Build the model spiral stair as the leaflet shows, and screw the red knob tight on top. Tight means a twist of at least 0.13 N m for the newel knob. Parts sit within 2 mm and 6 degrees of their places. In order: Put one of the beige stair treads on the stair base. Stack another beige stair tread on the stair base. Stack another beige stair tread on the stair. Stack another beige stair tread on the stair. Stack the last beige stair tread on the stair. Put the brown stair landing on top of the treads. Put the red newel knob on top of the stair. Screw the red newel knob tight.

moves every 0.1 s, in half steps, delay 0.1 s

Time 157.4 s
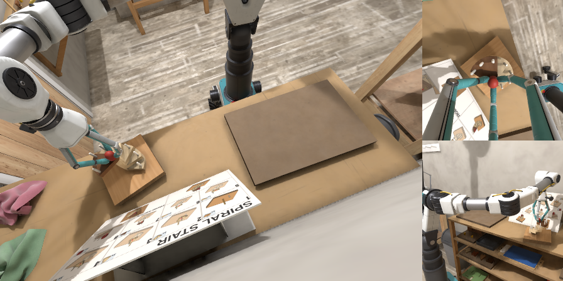C564 R414621297500600500562500579019t500484699i514509699m488509698e395567383

R499502503501604502500
R499502503501596502500
R499502503501588502500
R500502504500578500500i473484488m521481489
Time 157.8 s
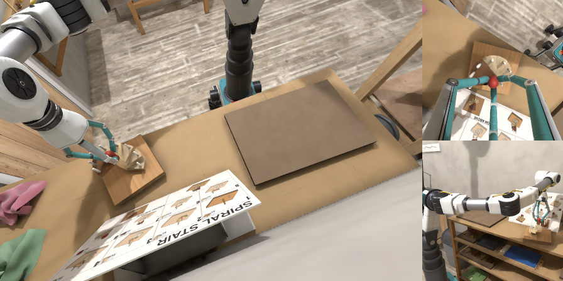C564 R414621297500600500596500527020t500484699i515509699m489510698e395568383

R500502504500560500500
R500502504500536500500i470487487m519478489
Ri470489488m519477489
hold
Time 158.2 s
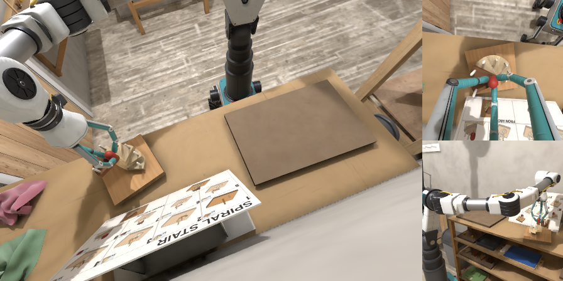C564 R414621297500600500600500491020t500484698i517506699m489511698e395568383

Ri469491488m520478489
hold
R502500504500502500500i468492488m519478489
R502500504500510500500
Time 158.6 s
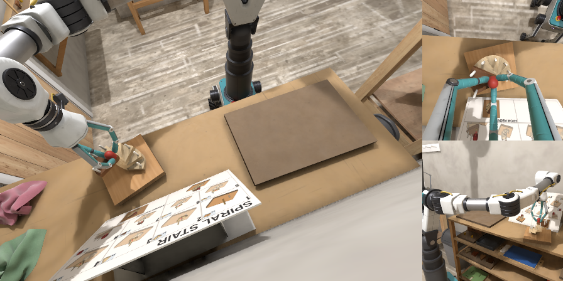C564 R414621297500600500599500488019t500484698i516506699m489510698e395568383

R502500504500520500500i468493488m520477489
R501500502500528500500
R501500502500530500500e503496496
R501500502500524500500
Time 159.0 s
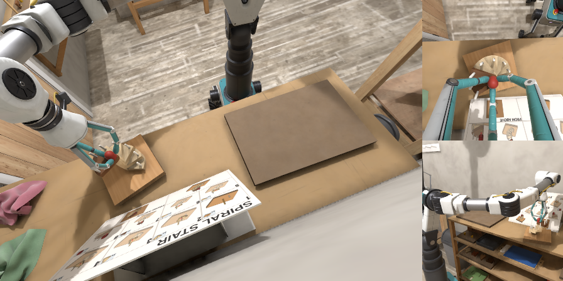C564 R414621297500600500597500477019t500485698i515509699m487508699e395568383

Rm523480488
hold
hold
hold
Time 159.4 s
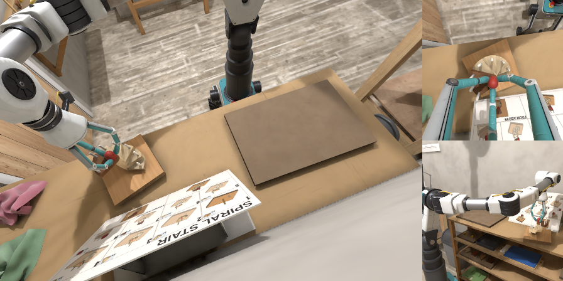C564 R414621297500600500595500470019t500485698i515509699m487507699e395568383

R502500504500512500500
R502500504500522500500m523481488
R502500504500530500500
R503500501500530500500
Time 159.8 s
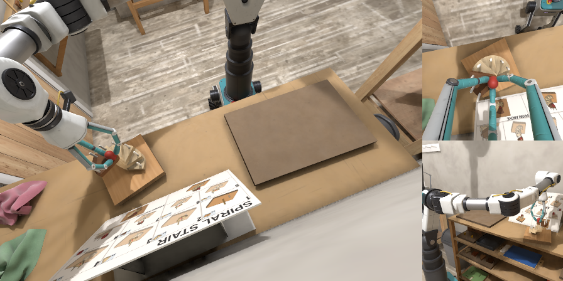C564 R414621297500600500593500463019t500485698i515509699m487508699e395568383

R503500501500524500500
hold
Ri469492488m523481488
hold
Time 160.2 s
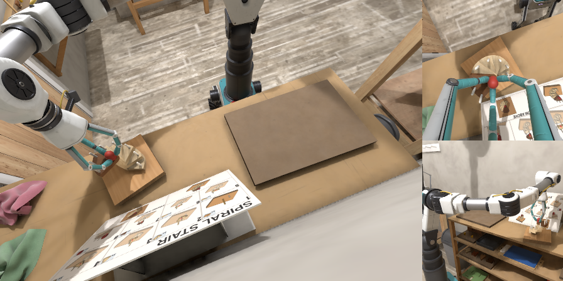C564 R414621297500600500588500452019t500484698i515509699m487508699e395568383

hold
R504500503500510500500
R504500503500522500500
R504500503500530500500
R504500503500532500500
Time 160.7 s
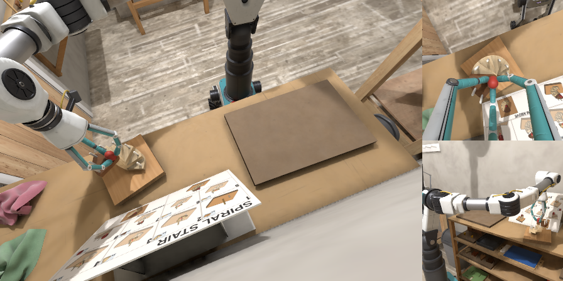C564 R414621297500600500585500448019t500484698i515509699m487508699e395568383

R504500503500524500500
hold
Ri468493488
hold
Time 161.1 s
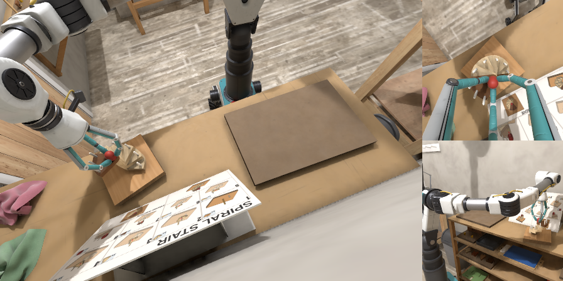C564 R414621297500600500577500437019t500484698i515509699m488509699e395568383

Rm522480489
hold
Rt500511496i484496495m511490495
Rt500499500i500500501m501500500
Ri501501500m499500500
Rt500499500i501501500m499500500
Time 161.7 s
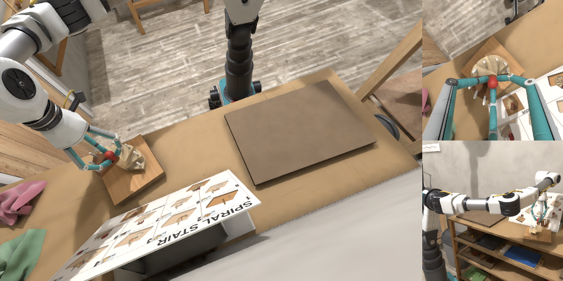C564 R414621297500600500577500436022t500483699i516509700m487510699e395568383

Rt500499500i501501499m498501500
Rt500498500i502501500m498501500
Rt500496500i503502500m494502500
R501496502t500496500i503502500
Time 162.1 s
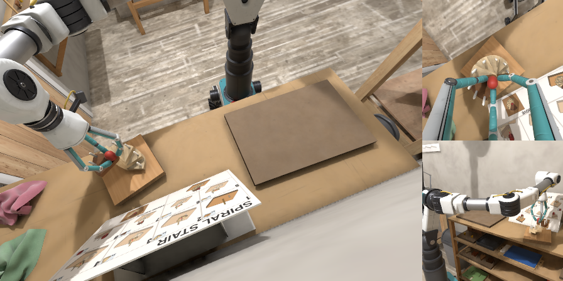C564 R414622297500600500577500436027t500480699i518510699m485511699e395568383

hold
Rt500498501m498501501
R502490504
R502476504
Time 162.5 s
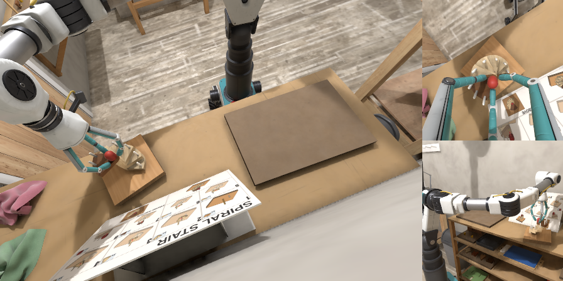C564 R414622297500600500577500436035t500476699i521512699m480512699e395568383

R504452503
R506424503
R523408505t500495500i505503501m495502500
R554412511t500493500i507504501m494503500
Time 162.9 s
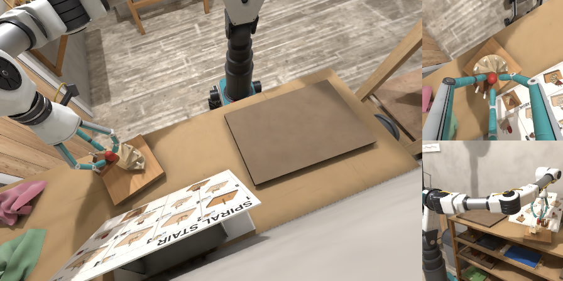C564 R414614297501600500577500436036t500475700i521512699m479513700e396566382

R570430512
R569456513
R549476510
R527488508
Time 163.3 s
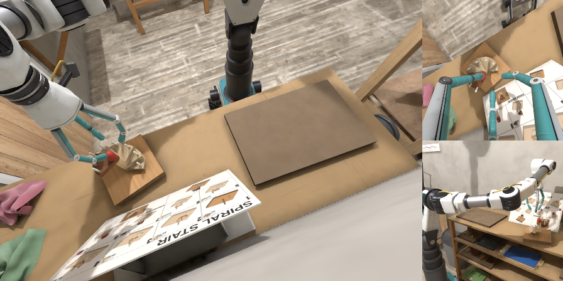C564 R424603299500600500577500436050t500469700i527515700m473515700e399562379

R512494505500500500500
hold
hold
hold
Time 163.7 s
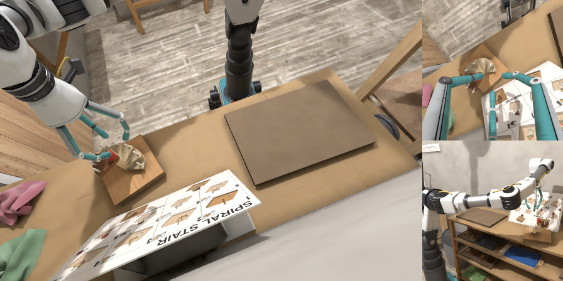C564 R426603299500600500577500436050t500469700i527516700m473516700e400562378

hold
hold
hold
hold
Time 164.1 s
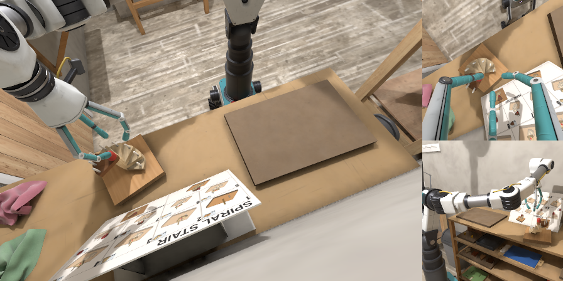C564 R426603299500600500577500436050t500469700i527516700m473516700e400562378

hold
hold
hold
hold
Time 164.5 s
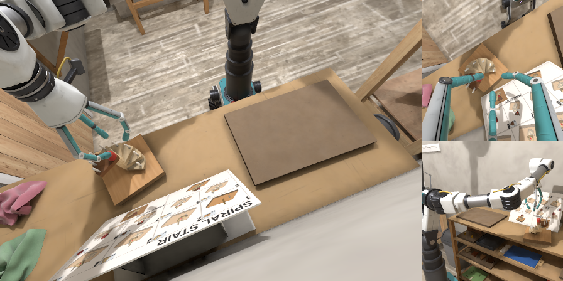C564 R426603299500600500577500436050t500469700i527516700m473516700e400562378

done
